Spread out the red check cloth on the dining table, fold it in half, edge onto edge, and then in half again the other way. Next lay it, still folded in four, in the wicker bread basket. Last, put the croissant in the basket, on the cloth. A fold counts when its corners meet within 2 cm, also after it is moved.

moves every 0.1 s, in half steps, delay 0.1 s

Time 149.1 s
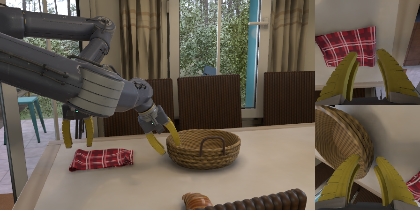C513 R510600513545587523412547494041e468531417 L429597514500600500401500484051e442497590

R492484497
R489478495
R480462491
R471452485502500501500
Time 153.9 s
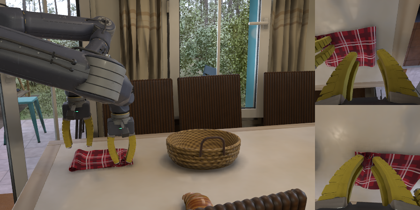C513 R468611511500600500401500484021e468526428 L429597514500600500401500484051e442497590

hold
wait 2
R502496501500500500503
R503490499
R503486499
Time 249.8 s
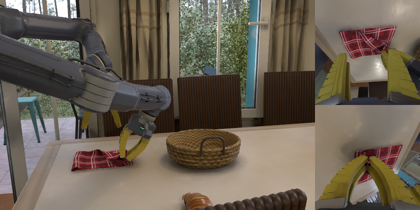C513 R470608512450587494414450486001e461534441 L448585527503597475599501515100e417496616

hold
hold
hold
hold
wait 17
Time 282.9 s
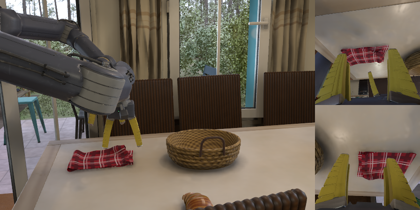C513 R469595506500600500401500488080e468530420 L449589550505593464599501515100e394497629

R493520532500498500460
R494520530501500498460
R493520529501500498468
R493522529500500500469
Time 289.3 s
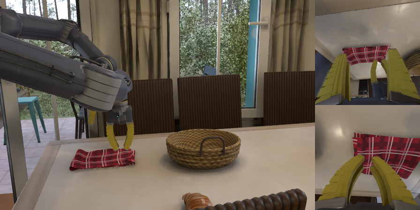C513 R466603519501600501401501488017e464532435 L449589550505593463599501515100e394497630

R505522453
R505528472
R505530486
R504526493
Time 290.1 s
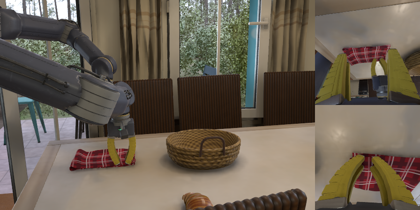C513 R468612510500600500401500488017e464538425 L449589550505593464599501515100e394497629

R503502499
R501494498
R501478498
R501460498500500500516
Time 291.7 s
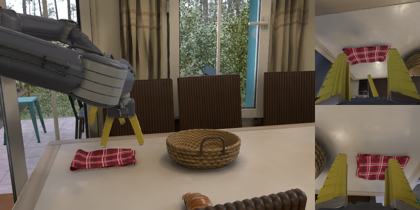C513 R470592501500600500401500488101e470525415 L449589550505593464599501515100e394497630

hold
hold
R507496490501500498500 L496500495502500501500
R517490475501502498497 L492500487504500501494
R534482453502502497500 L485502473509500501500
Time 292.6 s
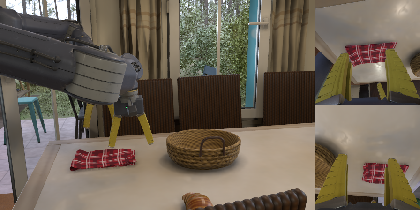C513 R480586486503600501401503490097e471521401 L444590542504596472599500514086e400497627

R558472418502502497500 L472504455513500502494
R557476415501502496500 L474506456513502502500e561504464
R557482415501502496497 L473508458513502502494e563506460
R558492414501504496500 L475510462513502502500e552520463
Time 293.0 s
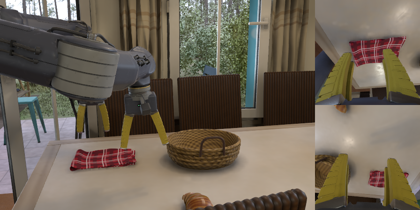C513 R492581468506600503401506491095e470515384 L438591533503598481599500514078e410499621

R555504414503504495500 L474514463513500502493e541540465
R555512414503504495500 L476516464511500502500e535548466
R555514412502504494500 L476518464511500502494e533548465
R556514413502504494500 L476520467511500502500e537540460
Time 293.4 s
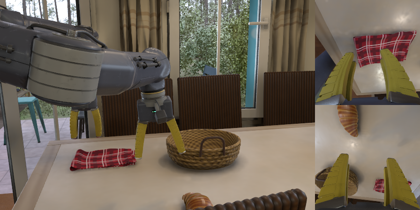C513 R504582448510599504401510494094e465514367 L432594525501600491599500513064e421508612

R556514413502502494497 L475518466512500501494e542532456
R555514414502502494500 L475518466512500501500e537536455
R550514423501504496500 L477516470509500501497e528542459
R537510441502504497500 L483514479506500502500e520534467
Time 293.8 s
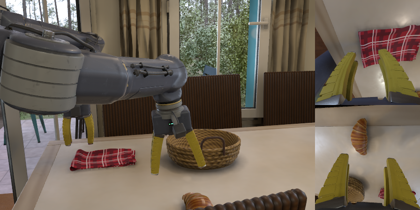C513 R515585431513599506401513496094e460514357 L427598518501600498599500514058e428516602

R525506459 L491508484504500501500e516518477
R512502482 L496504492
hold
R500500500498500499500
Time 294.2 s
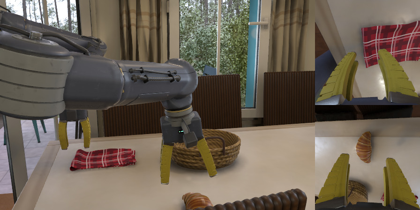C513 R519586425514599506401514497091e458514354 L426599516500600501599500514058e430518599

hold
hold
hold
L500512500500500500496
L500528500
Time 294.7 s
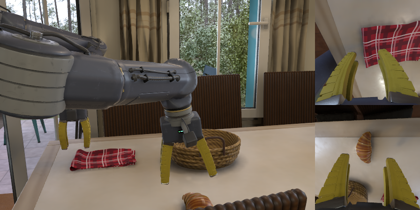C513 R519586425514599506401514497091e458514354 L426599516500600500599499514058e430518600

L498542499
L498546499
L500544500
L500538500
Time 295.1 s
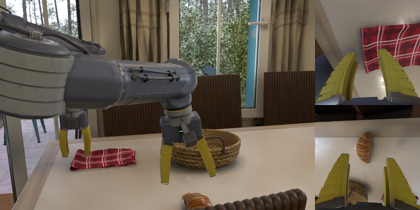C513 R519586425514599506401514497091e458514354 L426608516500600501599500514057e428524599

L500530500e499514494
L500520500500500500485
L503510499
L502508501500500500480
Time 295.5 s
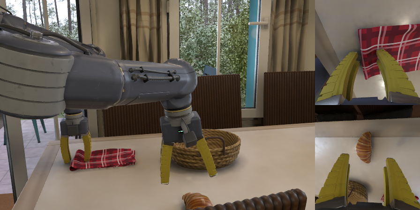C513 R519586425514599506401514497091e458514354 L426612516501600501599499513041e428526598

L502508501
L503508502501500503490
L506506502501500503490
L508508503501500503490
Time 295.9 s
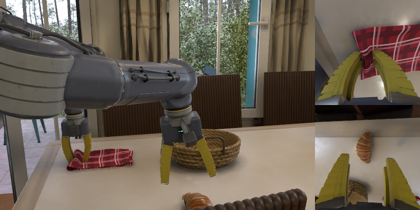C513 R519586425514599506401514497091e458514354 L428613516501600501599499513022e428526598

L508508503499500502490
L508508503499500502491
L508508503502500501493
L506506502502500501494
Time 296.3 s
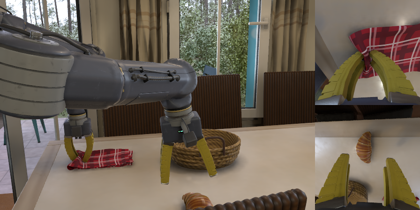C513 R519586425514599506401514497091e458514354 L430613516501600501599499513008e428526598

L506506502
hold
L503506502
hold
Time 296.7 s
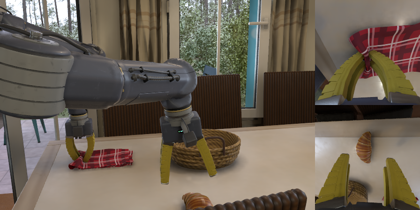C513 R519586425514599506401514497091e458514354 L430613517501600501599499513006e428526598

L502506501
hold
L502504501
L502500501
L502496501
L500494500
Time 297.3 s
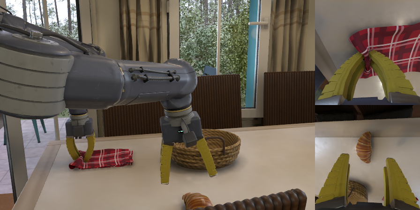C513 R519586425514599506401514497091e458514354 L431613517500600501599499513006e428526598

L500494500500500500490
hold
hold
hold
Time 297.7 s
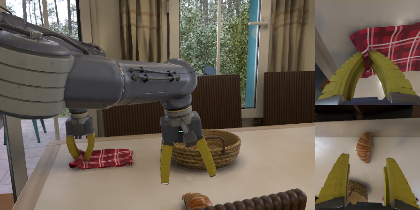C513 R519586425514599506401514497091e458514354 L431612517501600501599499513004e428525598

hold
hold
L502490501
L506478502
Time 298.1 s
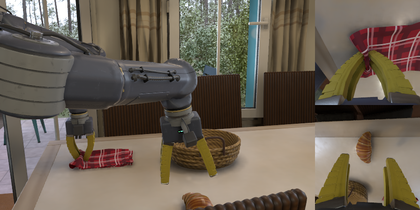C513 R519586425514599506401514497091e458514354 L431611517501600501599499513004e429525598

L512458501
L517442500e514456505
L523430501e516446506
L528426502e514442507
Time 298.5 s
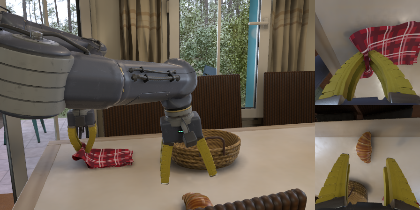C513 R519586425514599506401514497091e458514354 L433602517501600501599499513004e430520599

L532422502e513442506
L539420500e512440503
L543418500e512438503
L548418501e512438501
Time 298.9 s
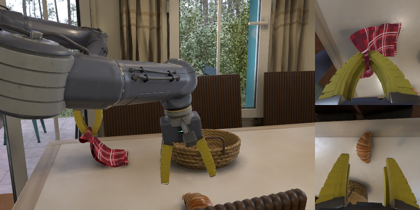C513 R519586425514599506401514497091e458514354 L440586517501600501599499513004e432508600

L550418500e510438499
L555420501
L564424502
L572428500
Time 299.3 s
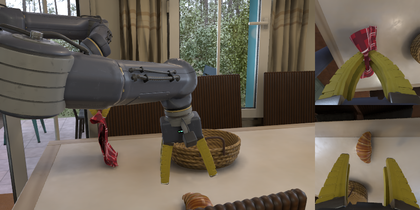C513 R519586425514599506401514497091e458514354 L451569517500600501599499513004e435495600

L577430501
L579432500
L584436501
L589442500501500496500
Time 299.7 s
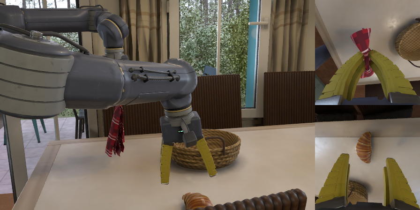C513 R519586425514599506401514497091e458514354 L469554517500600501599500513004e438483596

L598450498501500491500
L604458500501502488500e518466469
L608466501500502486500e521472466
L611468503500502486500
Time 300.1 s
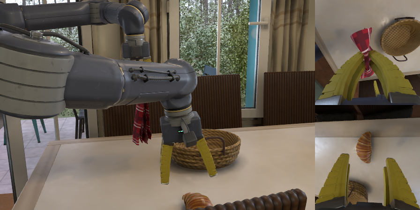C513 R519586425514599506401514497091e458514354 L487545517505600501599495512004e441478592

L611476503501502484500
L614482502502502482500
L616492503502500479500
L616498503502500479500
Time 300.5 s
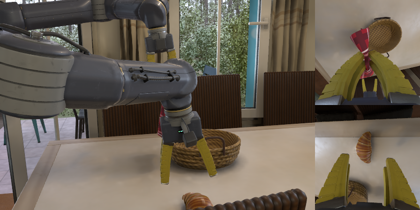C513 R519586425514599506401514497091e458514354 L513540517517599501598483511004e447475581

L616502503500502478500
L616500503500502478500
L618502504500500478500
L618502504503500478500
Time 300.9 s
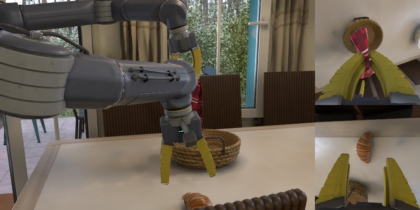C513 R519586425514599506401514497091e458514354 L534540518528596501596472511004e451478574

L613504504502500479500
L606504507502502479500
L595506506502500479500
L580510506502500482500
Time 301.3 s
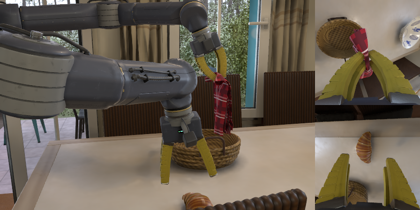C513 R519586425514599506401514497091e458514354 L557540518539592501591461510004e457482560

L567512504501500484500
L556514506502500487500
L541514504499500490500
L526512501500500493500
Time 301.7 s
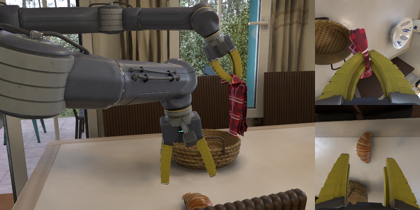C513 R519586425514599506401514497091e458514354 L570542519548588501587452510004e460487549

L513510502
L509506501
hold
hold
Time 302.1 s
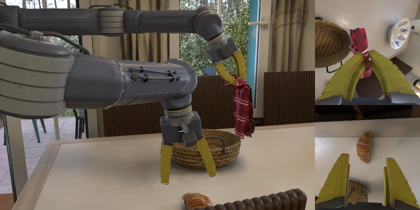C513 R519586425514599506401514497091e458514354 L573544519550587501586450510004e461490544

L500500500501500498500
hold
hold
hold
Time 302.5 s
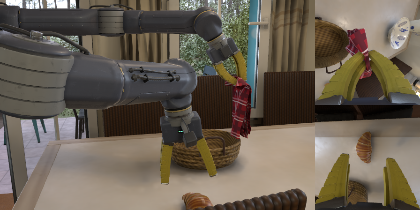C513 R519586425514599506401514497091e458514354 L573544519550586502586450509004e461490544

hold
hold
hold
hold
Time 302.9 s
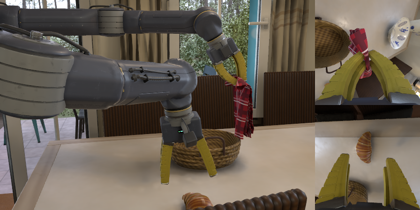C513 R519586425514599506401514497091e458514354 L573544519550586502586450509004e461490544

hold
hold
hold
hold
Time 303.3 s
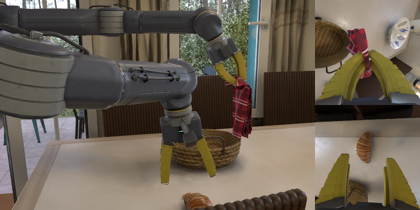C513 R519586425514599506401514497091e458514354 L573544519550586502586450509004e461490544

hold
hold
hold
hold
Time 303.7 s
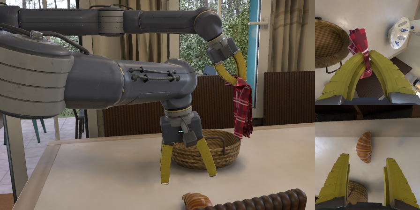C513 R519586425514599506401514497091e458514354 L573544519550586502586450509004e461490544

hold
hold
hold
hold
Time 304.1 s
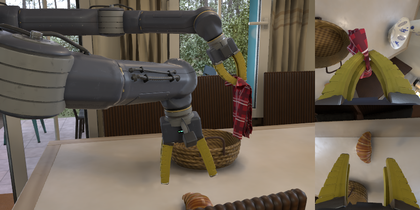C513 R519586425514599506401514497091e458514354 L573544519550586502586450509004e461490544

hold
hold
L502500504
L507502507499500497500
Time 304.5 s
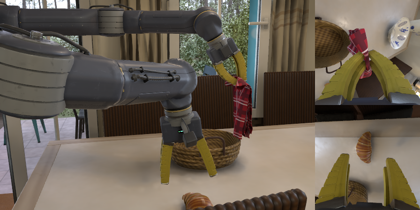C513 R519586425514599506401514497091e458514354 L573544520550586502586450509004e461490544

L514502512500500493500
L520504516501500488500
L523504520501500488500
L523508520501500488500
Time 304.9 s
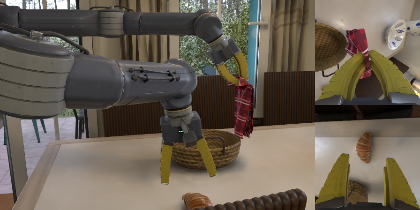C513 R519586425514599506401514497091e458514354 L576544523555583502583445510004e460492545

L518512517501500488500
L513516513499500490500
L508524510500500493500
L502532504
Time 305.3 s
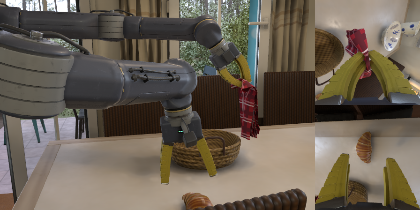C513 R519586425514599506401514497091e458514354 L579548526561579502579439510004e460495547

L493538500
L486536500499500502500
L472538498500500507500
L460540495499500512500
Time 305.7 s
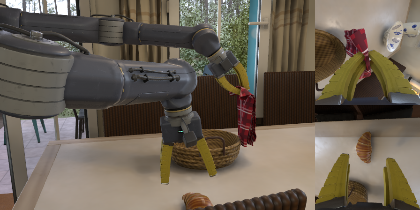C513 R519586425514599506401514497091e458514354 L576556526560580502580441510004e459499550

L452542492500500514500
L447542493500500514500
L445542492499500516500
L443544491499500516500
